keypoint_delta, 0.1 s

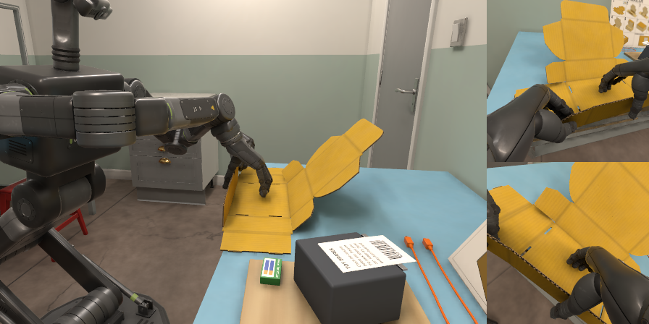R 3 326 853, -18 98 6, 98 17 4, 83, tips 14 -2 125, 21 96 125, 4 96 126, -12 97 122, -28 98 106. L -12 309 1002, -11 74 -66, -99 -5 10, 0, tips 16 -37 124, 22 -50 126, 4 -50 125, -12 -48 122, -27 -49 109. Base. Camera 356, 0 29 96, 100 0 0

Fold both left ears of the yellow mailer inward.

R500500500505501500496500499t500500499i500500500m500500500r500500500l500500500 L505500519501501500501500499t501482493i498511495m500503498r501503498l500500500 B500500500
